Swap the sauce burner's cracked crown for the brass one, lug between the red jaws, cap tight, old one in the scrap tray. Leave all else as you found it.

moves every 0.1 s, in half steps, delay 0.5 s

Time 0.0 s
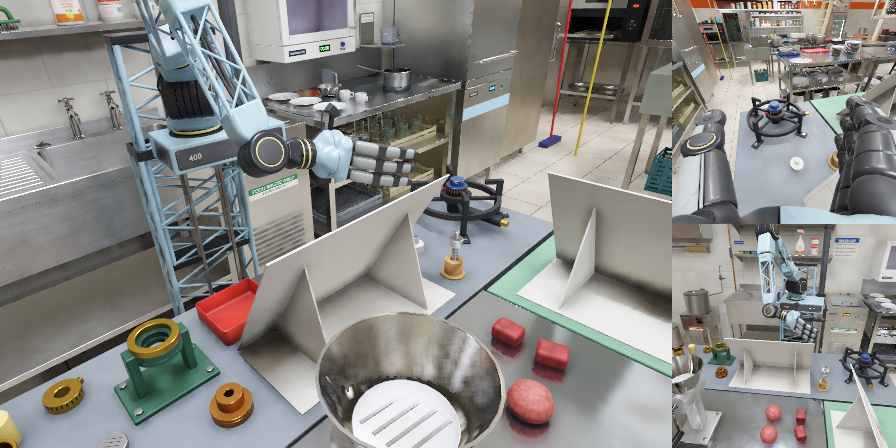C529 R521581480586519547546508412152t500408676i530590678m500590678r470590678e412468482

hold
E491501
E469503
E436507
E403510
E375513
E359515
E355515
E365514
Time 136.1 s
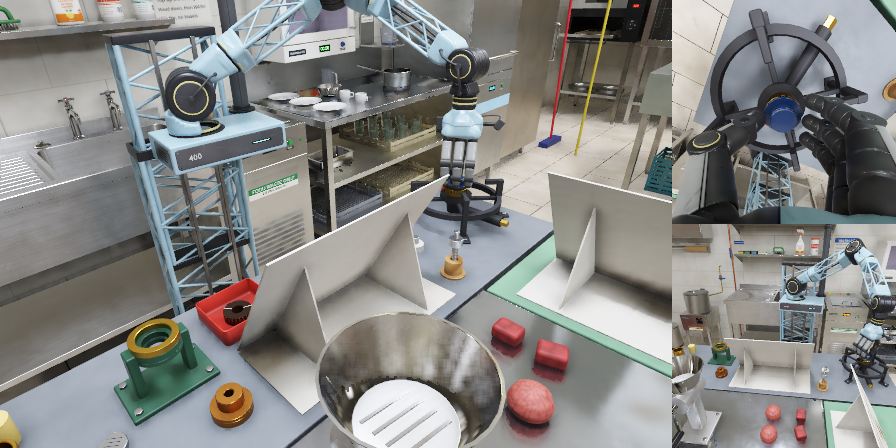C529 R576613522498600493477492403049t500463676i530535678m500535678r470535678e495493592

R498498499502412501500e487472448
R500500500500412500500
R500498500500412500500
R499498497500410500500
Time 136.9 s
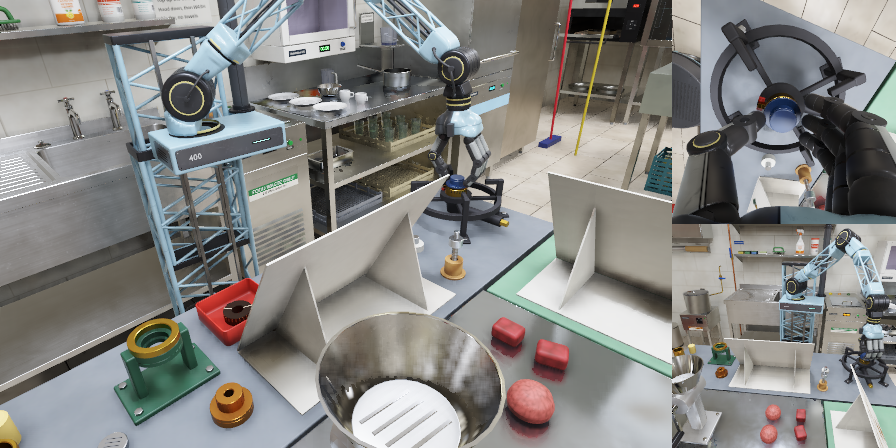C529 R576613522507600496588492453049t500463676i530535678m500535678r470535678e488479574

R499498497502406501500
R500500500500406500500
R501500498500406500500
R498500499500404500500e498508457
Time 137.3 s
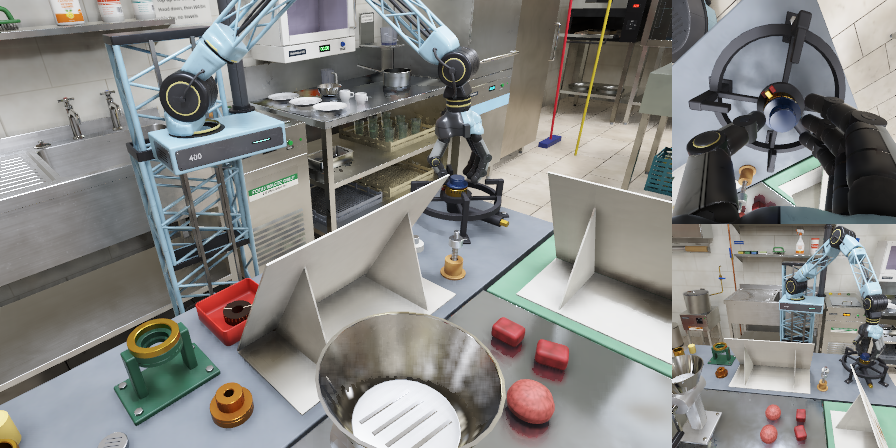C529 R576613522507600501598493519049t500463676i530535678m500535678r470535678e485476562

R500498500500402500500
R500498500500402500500
R498500499500402500500t500501500
R501502498500402500500t500505500i500496500m500496500r500497500e503512469
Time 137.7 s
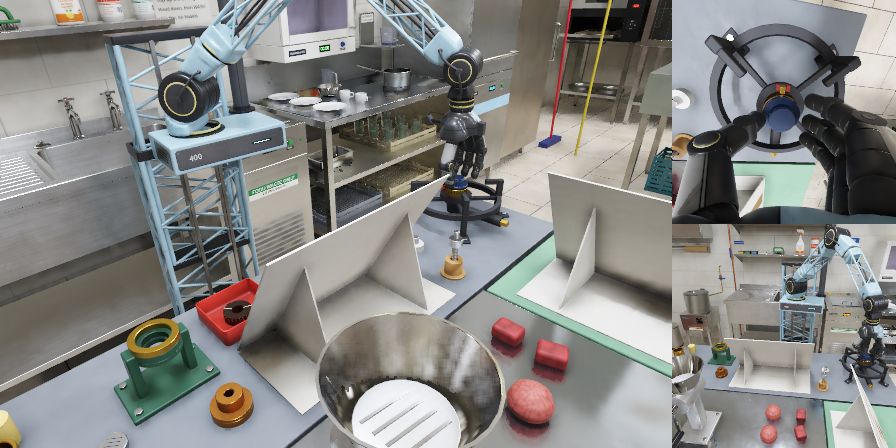C529 R576613522504600506562493578049t500463676i530535678m500535678r470535678e484476550

R503504499500402500500t500508500i500493500m500492500r500493500
R505506498500420500500t500511500i500490500m500490500r500490500
R507504492500458500500t500511500i500489500m500489500r500489500
R505502493500508500500t500506499i500495500m500499499r500496500
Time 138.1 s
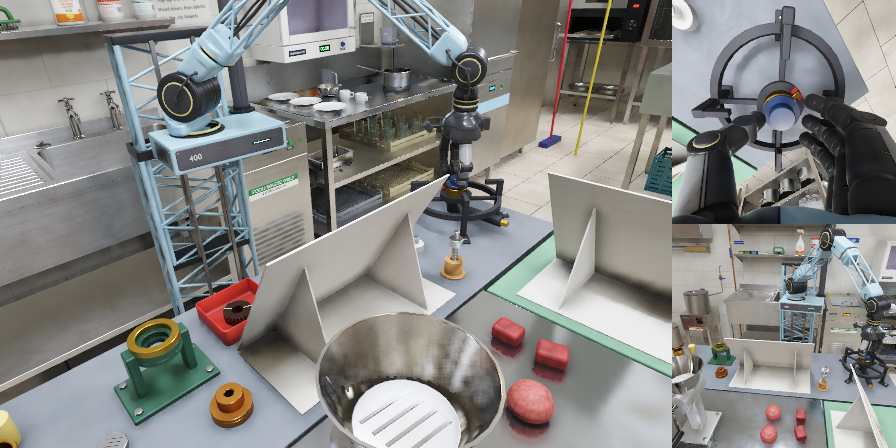C529 R576613522499600507494493600049t500463676i530535678m500535678r470535678e484478541

R500504494500558500500t500501500i500495500m500498499r500496500
R496504494500590500500t500510497i500497499m500490497r500497499e502490530
R493500495500600500500t500520492i500491497m500484496r500491497
R494500498500602500500t500529487i500487495m500478494r500487495
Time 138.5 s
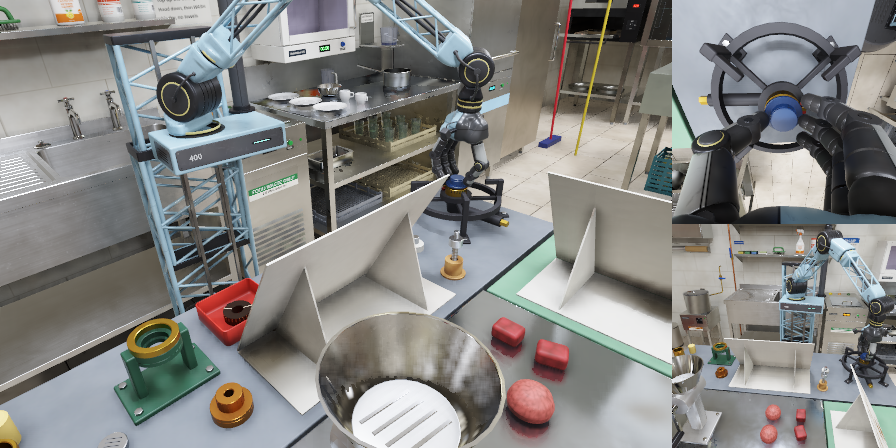C529 R576614522495600506432492573037t500469676i530529678m500529678r470529678e484481534

R494500500500602500500t500526488i500490496
R492500504500600500500t500522491m500477494r500495499e498486546
R494500506500598500500t500519492i500500501m500478494
R495500507500596500500t500516493i500502501m500479495r500502501
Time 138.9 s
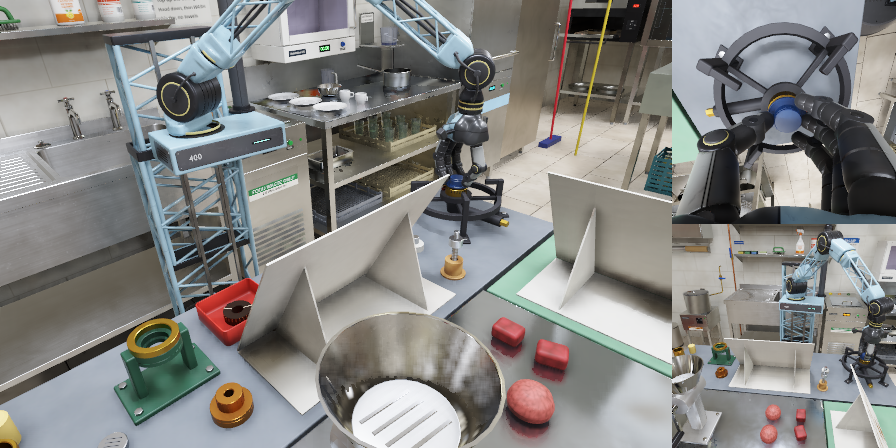C529 R576614521496600507457492590034t500475676i530521678m500533679r470522678e485480536

R497500509500596500500t500514494i500503501m500480495r500503501e503492556
R499500510500596500500t500512495i500503501m500482496r500504501e508496562
R500500511500594500500t500511496i500503501m500481495r500504501e508500562
R501500509500592500500r500502501e508504562
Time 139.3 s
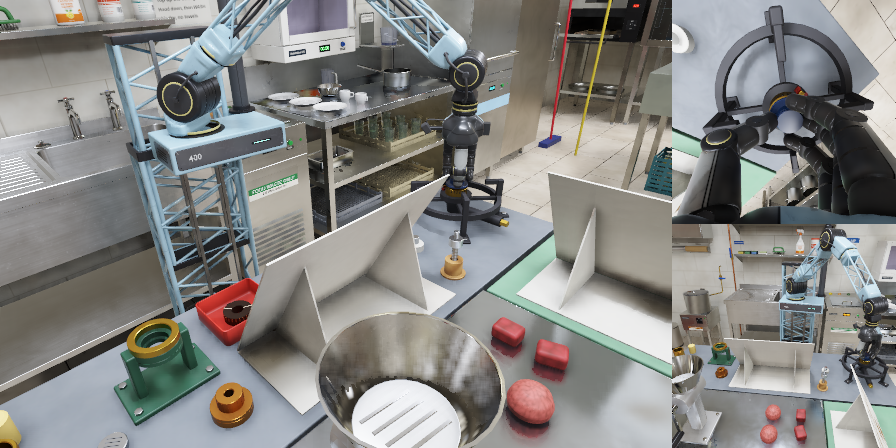C529 R575614520502600508531492595031t500480674i530510673m500534679r470510673e484477544

R501502509500592500500t500514495i500501500m500481495
R503502510499590502500
R503502510500588500500
R506502508500588500500
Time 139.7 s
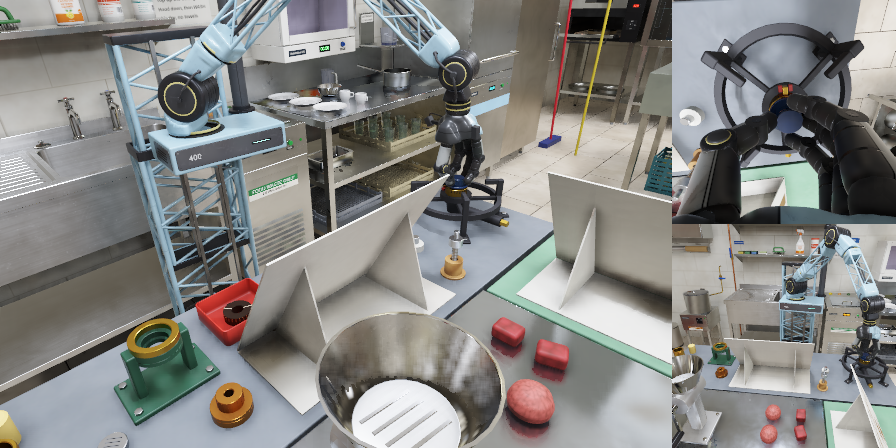C529 R574614521507600505586492550031t500479675i530513674m500534679r470513675e484475555

R506502508500588500500e518528564
R506502506500586500500e519532564
R506504506500586500500
R507504505500588500500
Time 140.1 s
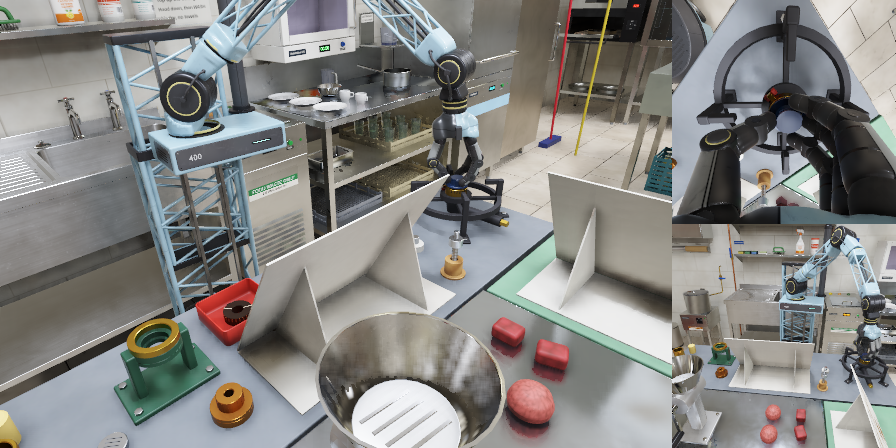C529 R574614522507600500599493484031t500479675i530514675m500533679r470515675e486477567

R508504503500588500500
R508504503499588502500
R506504500499588502500e523546542
R507504498500586500500
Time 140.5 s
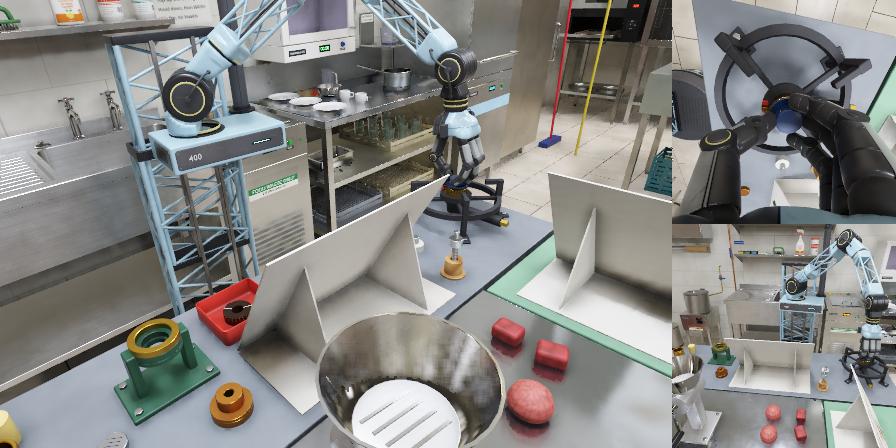C529 R574614523506600495569493428031t500479675i530514675m500533679r470515675e489482580

R505504498500586500500
R505504498500588500500e521546525
R504506495500588500500
R504506495500588500500
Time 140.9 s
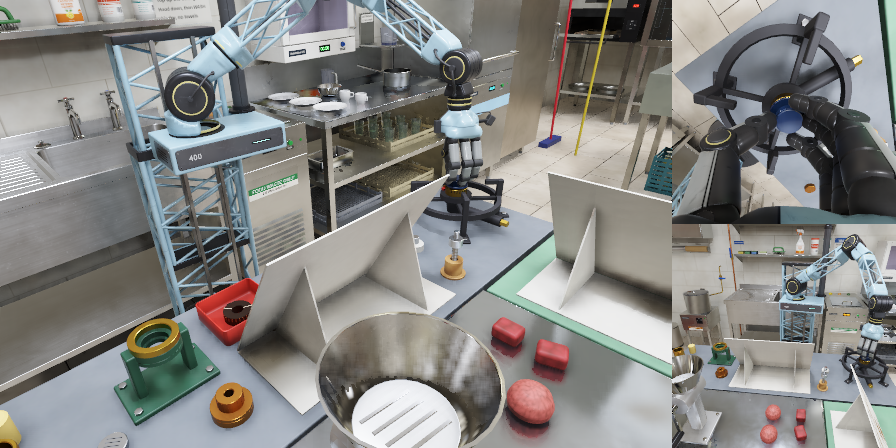C529 R575614524501600493510493401031t500479675i530514675m500534679r470515675e493489589

R500506494500588500500t500512496m500480495e518540509
R500506494500590500500
R498506493500592500500t500507498m500489498
R496506494502592501500t500501500m500499500e516534504
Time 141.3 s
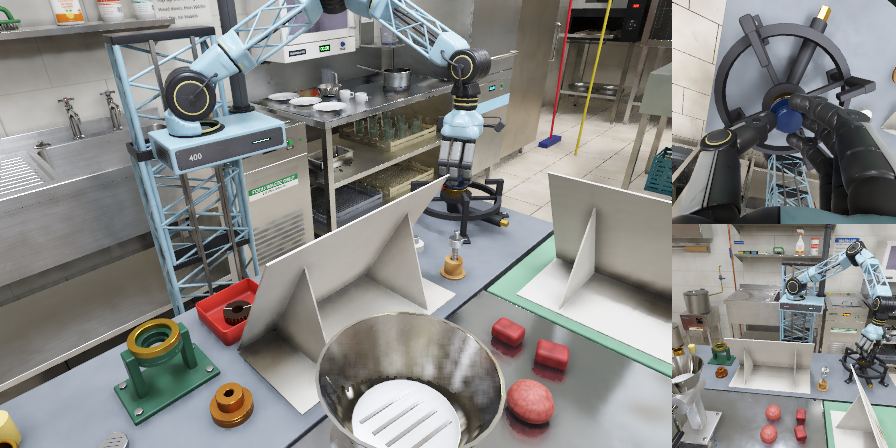C529 R577614524496600493447492415031t500479675i530514675m500534679r470515675e497498595

R493506495502584501500t500500499m500501500r500501500
R492506497500552500500t500500499i500501500
R494506500500520500500t500500499i500502500m500502500r500502500
Rt500499500i500503500r500502500
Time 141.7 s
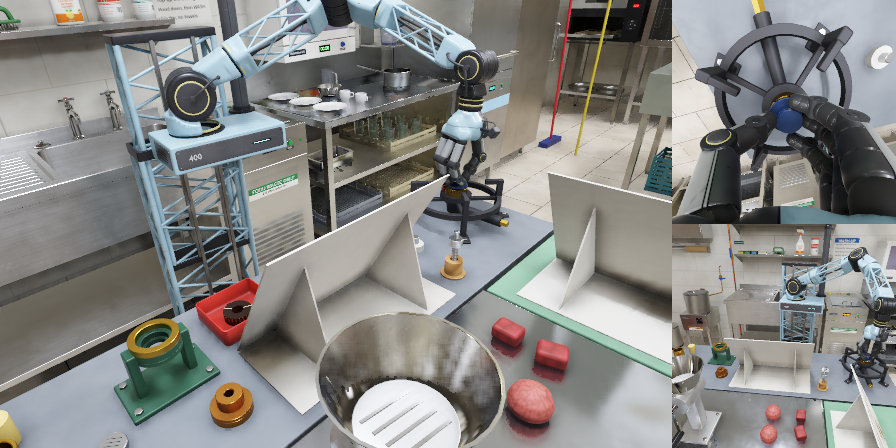C529 R577614523493600497406492466031t500479675i530514675m500534679r470515675e501506598

Rt500497500i500505500m500505500r500505500
Rt500489501i500512502m500506500r500512502
R496504501499486502500t500484501i500516502m500508499r500516502
R494500500499452502500t500484501i500513502m500504499
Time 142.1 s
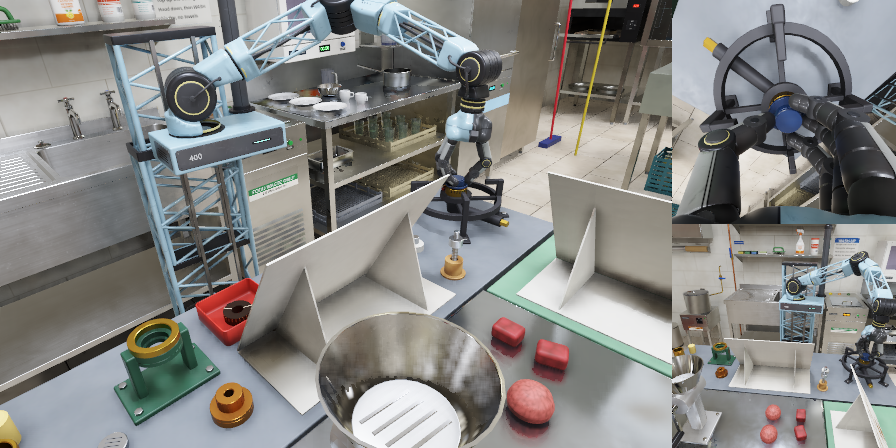C529 R577614522493600501403493521034t500477675i530514675m500535679r470516676e503511598

R491494501500422500500t500487501i500508502m500501499r500508501e489474500
R491492501500412500500t500496500i500504501m500498499e485470499
R497496503500410500500t500502501m500497500e487470495
R499498502500410500500t500504500m500497500
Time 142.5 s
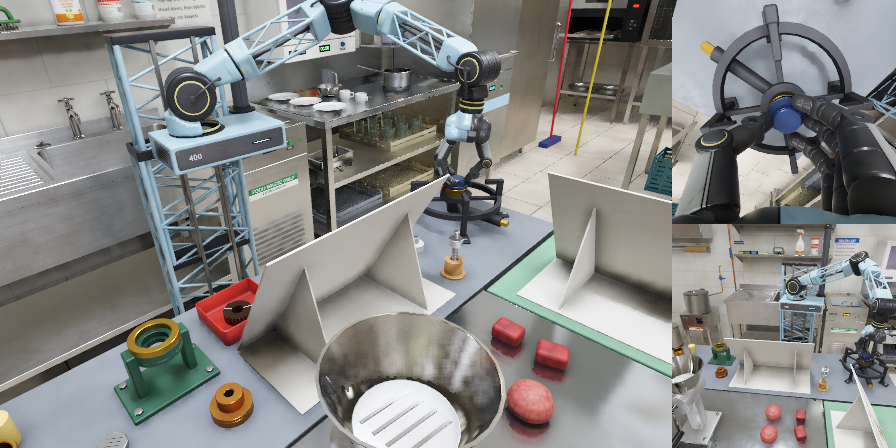C529 R577614522493600501403493523042t500474675i530520675m500539679r470521676e503511598

R500498500500410500500t500504500i500501500m500497500
R498498499500412500500m500497500e486468486
R498498499500414500500m500497500
R500500500498414499500m500497500
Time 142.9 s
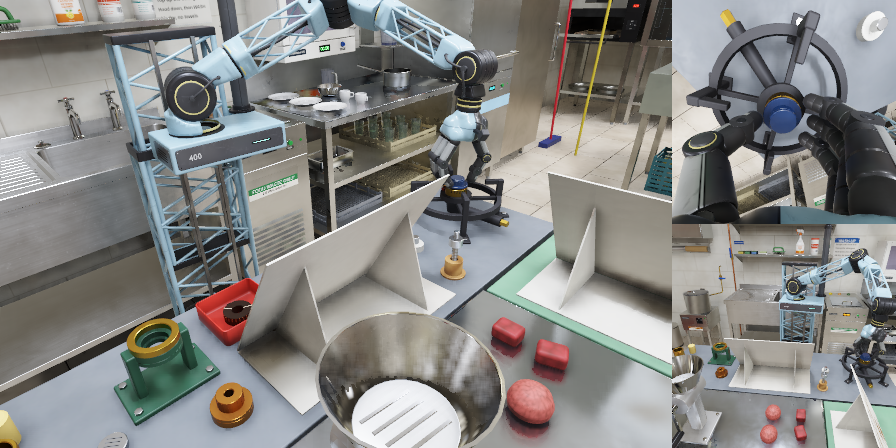C529 R575614522493600498403493475060t500458676i530534678m500542678r470534678e500506598

R500498500498412499500
R498498499500412500500m500498500e482464472
R500498500500414500500
R500498500500414500500
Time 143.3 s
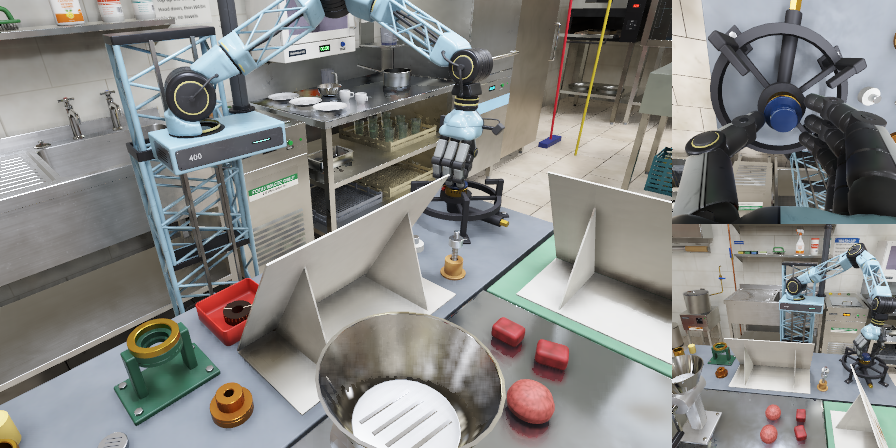C529 R576613522496600494440493420053t500462676i530535678m500539678r470534678e497499595

R498498499500414500500
R498498499500414500500
R500498500500412500500e485472454
R500498500500412500500
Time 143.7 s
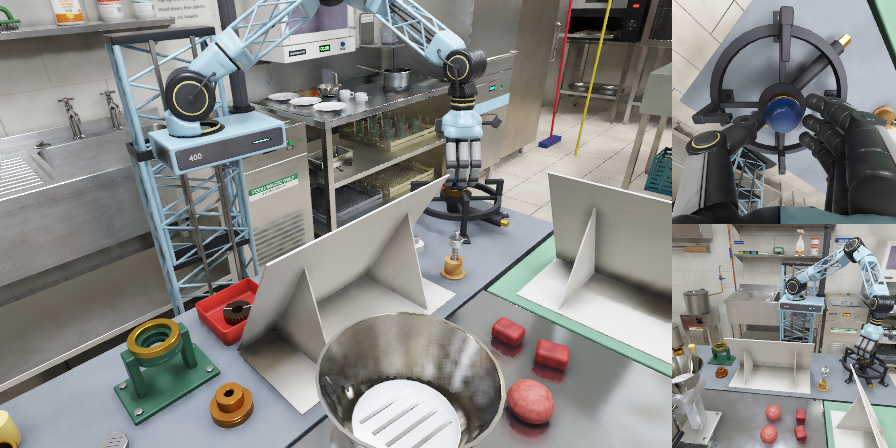C529 R576614522501600492501492400050t500462676i530535678m500536678r470534678e494491590

R498498499500412500500
R499498497500410500500
R499498497500410500500e490484445
R501498498502410501500
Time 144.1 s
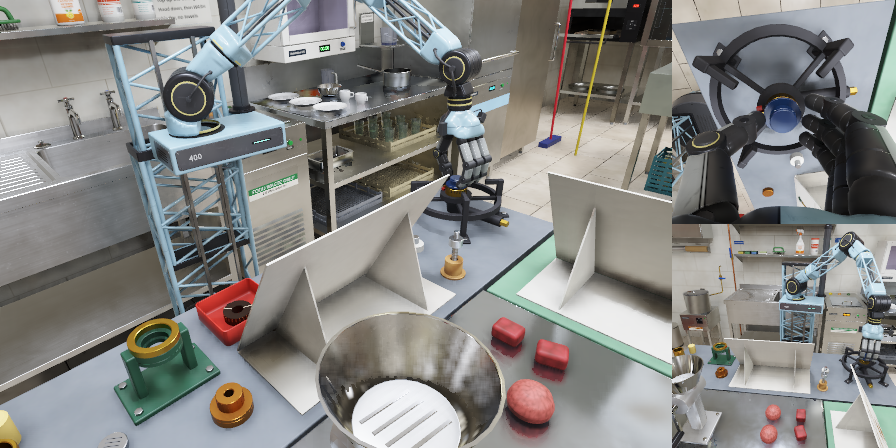C529 R576614522505600494561492421049t500462676i530535678m500535678r470534678e490483580

R500498500502410501500
R501500498500408500500e491496448
R500500500500406500500
R499498502500406500500
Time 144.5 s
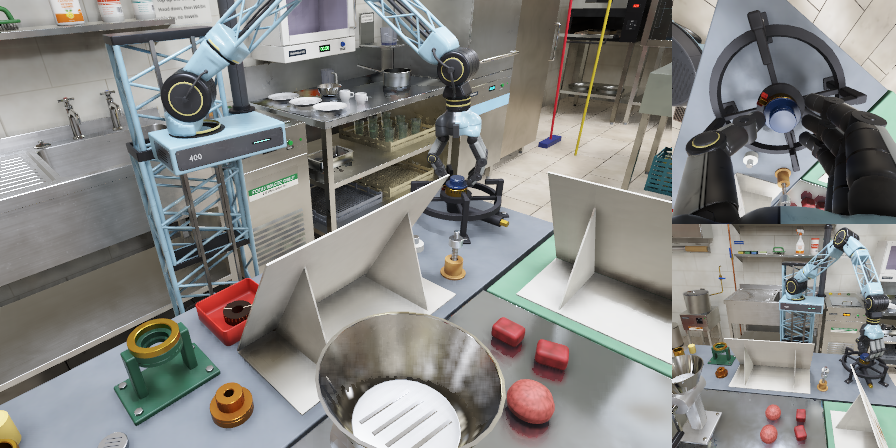C529 R576613522507600498597492477049t500462676i530535678m500535678r470534678e487478569

R499498497500406500500e496502452
R499498497502404501500
R500500500502402501500
R501500498500402500500e499510461
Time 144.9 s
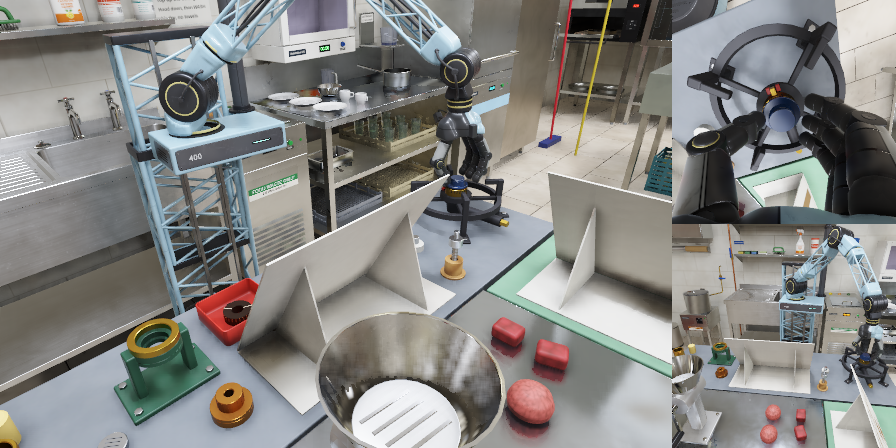C529 R576613522506600503590493544049t500462676i530535678m500535678r470534678e485476558

R498500499500402500500
R500500500500402500500t500502500i500498500m500498500r500498500
R503502497500402500500t500506500i500495500m500495500r500495500
R503506497500406500500t500509500i500491500m500491500r500491500e505514474
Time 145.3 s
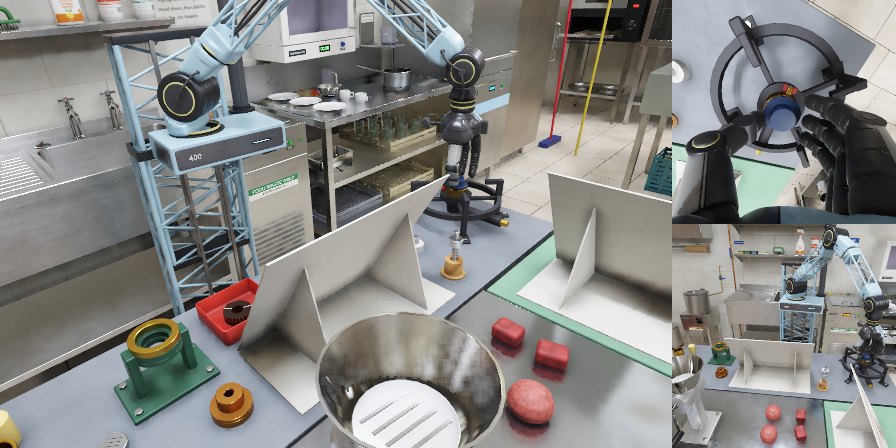C529 R575613522502600507539493592049t500462676i530535678m500535678r470534678e484477547

R506504496500438500500t500511500i500490500m500489500r500489500
R506504494500482500500t500502500i500499500m500499500r500499500
R501504492500534500500t500508497i500498499m500495498r500498499
R498504493500578500500t500517493i500494497m500488496r500494497
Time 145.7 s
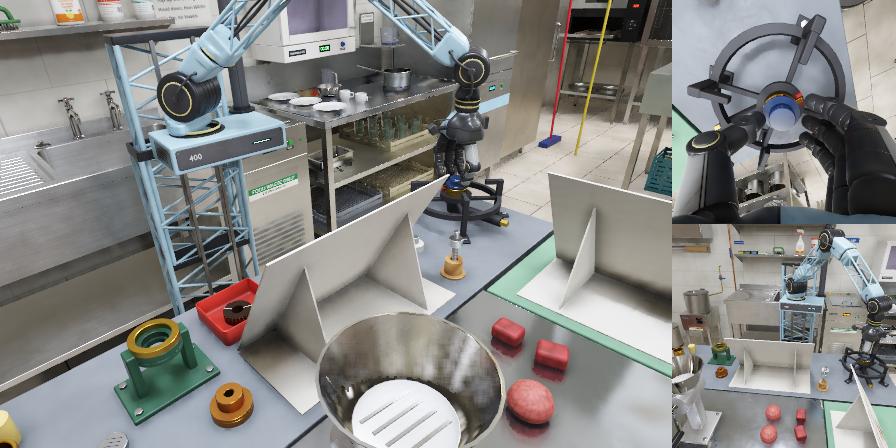C529 R576613522497600507466492594049t500463676i530535678m500535678r470534678e484479538

R497502497500598500500t500526488i500487495m500482494r500487495
R494500498501602498500t500521491i500490497m500481495e497484537
R494500500501602498500t500522491i500491498m500476494r500491498
R492498504500602500500
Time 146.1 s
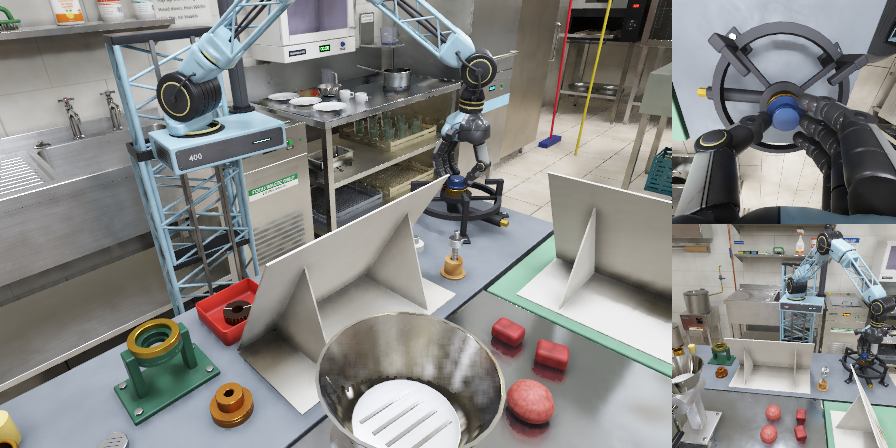C529 R576614522494600505428492569036t500472676i530526678m500531679r470525678e485481534

R494500504500600500500i500496500m500474493r500496500
R495500507500598500500t500522491i500497500m500472493r500497500e501490551
R495500507500596500500m500472492e503492556
R497500508500596500500i500498500e505494557
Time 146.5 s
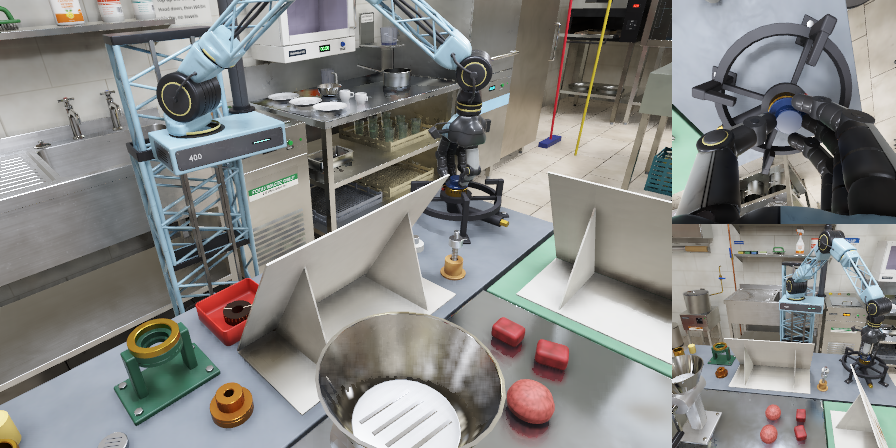C529 R576615520498600508484492598031t500479673i530516674m500533678r470515674e485479539

R499502508500596500500e506498560
R501502509500596500500t500520492i500500501m500473492
R503502510500594500500t500518493i500501501m500474493r500501501
R503502510500592500500t500517494i500502501r500502501
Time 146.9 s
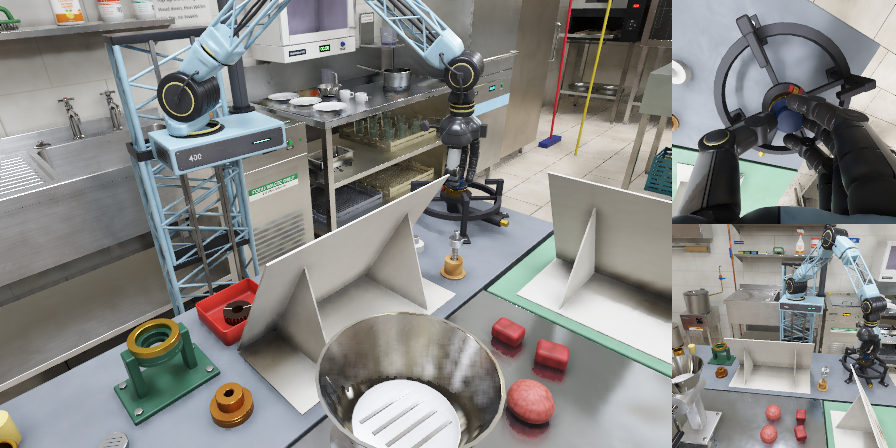C529 R574614520504600507555492583031t500479673i530511673m500533679r470510673e484477548

R503502510500590500500t500516494i500502500m500476494r500502501
R504504508500588500500t500515495i500503501m500477494r500503501e515522565
R506504508500588500500t500514495
R506504506500588500500t500513495
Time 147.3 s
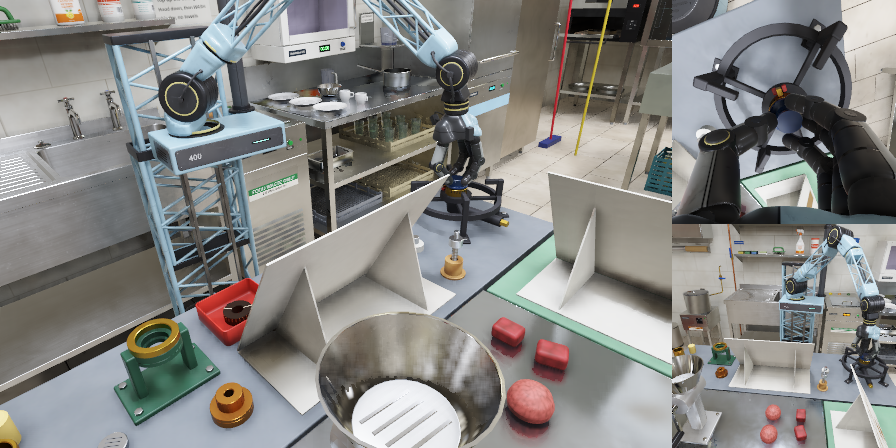C529 R574614521507600503596492527031t500479674i530509674m500533679r470509673e485476560

R506504506500588500500i500501500m500478494
R507504505499588502500i500501500r500501500e521538559
R507506505499588502500e522544557
R508506503500588500500e521544548
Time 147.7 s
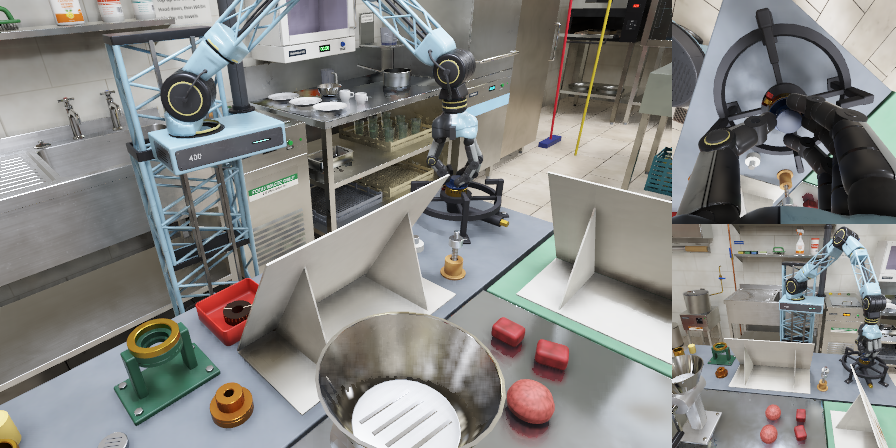C529 R574614522507600498592492462031t500479674i530512674m500533679r470511674e487478572

R506504502500590500500e521544542
R506506500500590500500
R506506500500588500500t500515495i500499500m500476494r500499500
R505506498500588500500
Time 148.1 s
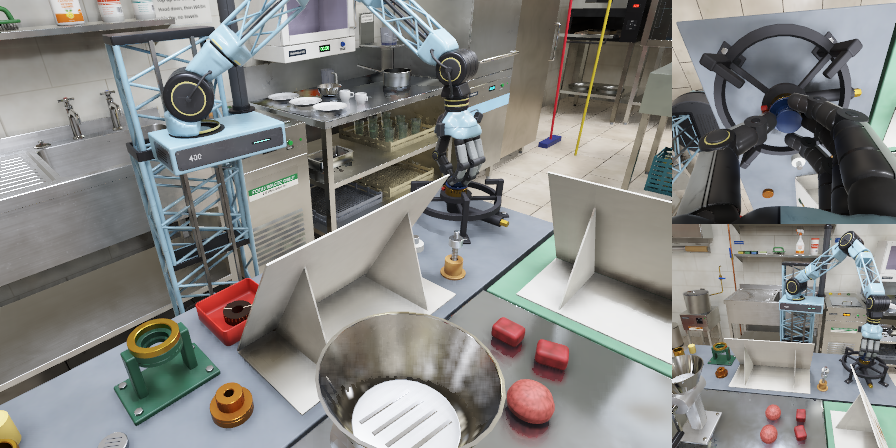C529 R574614523504600494549493413031t500478674i530513675m500533679r470513675e491484584

R505506498500588500500e522548521
R504506495500588500500
R502506494500590500500t500512496m500478495
R500506494502590501500t500511496i500501500m500479494r500501500e519540507
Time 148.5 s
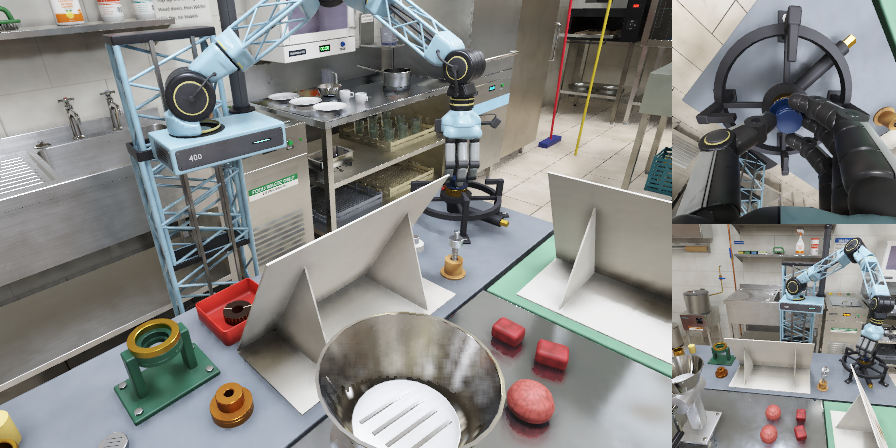C529 R576614524499600492486492401031t500479674i530514675m500533679r470513675e495493593

R500508494502592501500t500509497m500482495
R498508495500592500500t500504499m500493499
R495506496500592500500t500501500i500499500m500501500e513530507
R494506498500572500500t500500499i500501500
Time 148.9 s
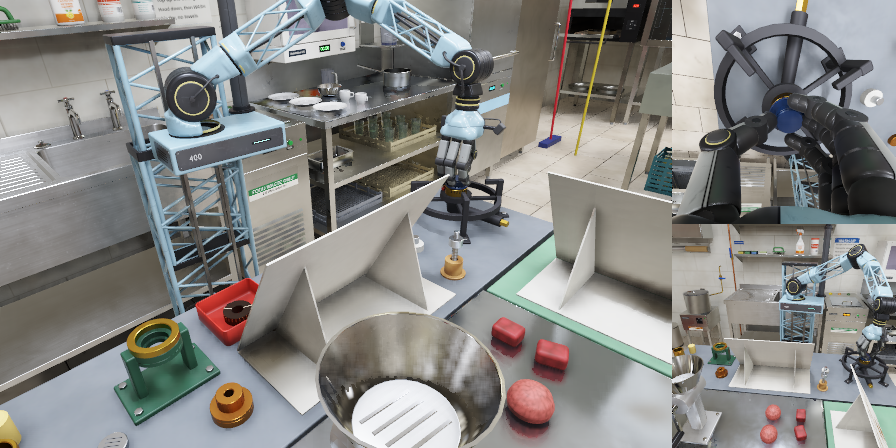C529 R577614523495600494429492430031t500479674i530513675m500533680r470512675e499502597

R496508499500536500500t500500499m500502500r500501500
Ri500502500
Rt500498500i500503500m500503500r500503500
R496504501t500493501i500509501m500505500r500510501
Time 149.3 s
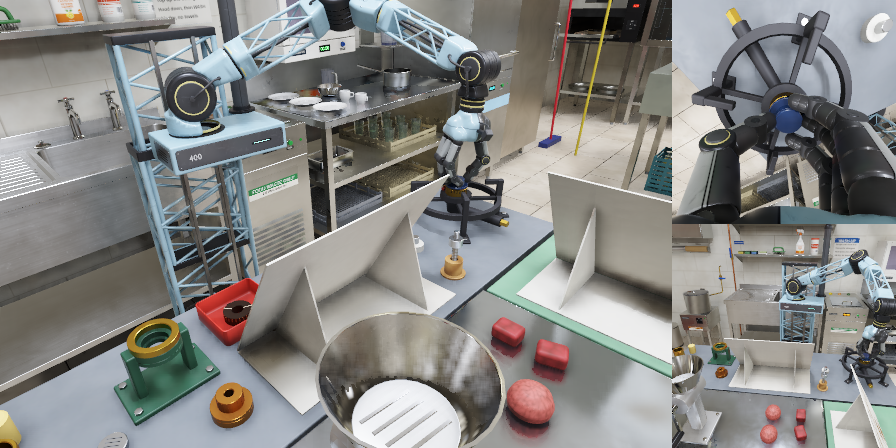C529 R577614522492600499401492490032t500478675i530514675m500533679r470513675e502509598

R496504501501498503500t500487501i500516502m500507499r500516502
R494500500501470503500t500484502i500516502r500517503
R493496502500436500500t500484502i500512502m500502499
R492492504500416500500t500488501m500499499r500507501e486472503
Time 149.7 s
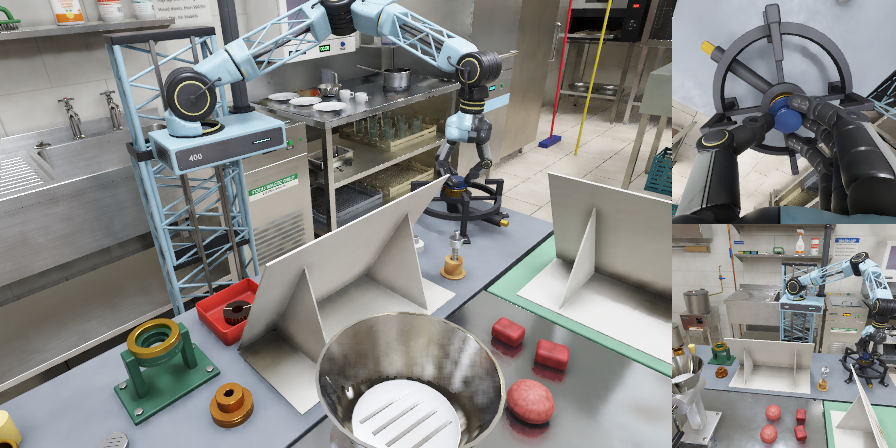C529 R577614522493600501403493523035t500476674i530514675m500535679r470514675e503512599

R493494502500410500500t500498500m500497499e487472502
R498498499500410500500t500504500m500497500
R500500500500410500500i500501500m500497500
R500498500500412500500t500504500m500497500
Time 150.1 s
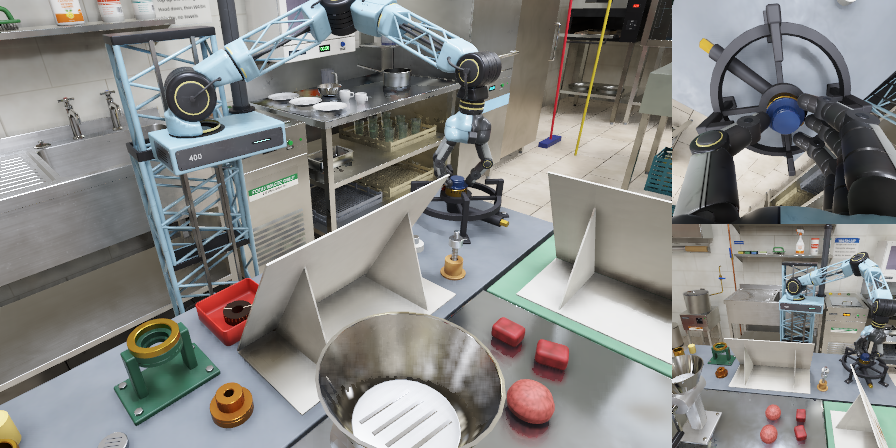C529 R577615522492600501401492514051t500467675i530528677m500541679r470528677e503511598

R500498500498414499500m500497500e483466488
R498498499498414499500
R498498499500412500500e483466481
R498498499500412500500
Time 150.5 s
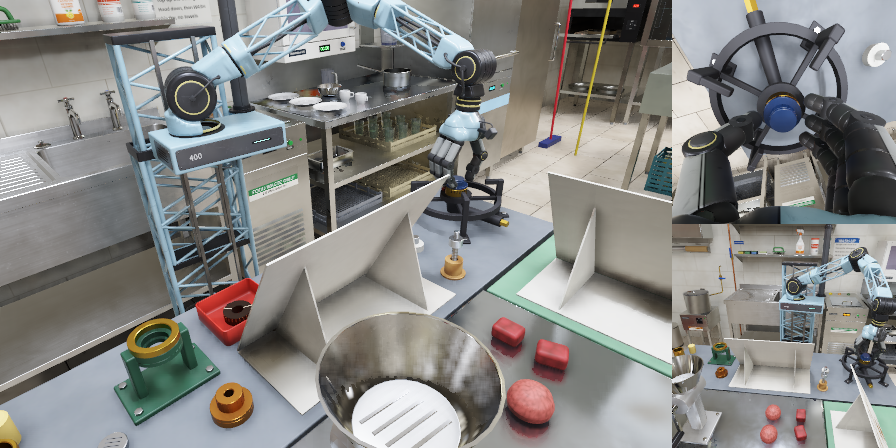C529 R575614522493600496413492452057t500459676i530534678m500539678r470535678e500504598

R500500500500414500500
R500498500500414500500
R500498500500414500500e483464460
R500498500500414500500
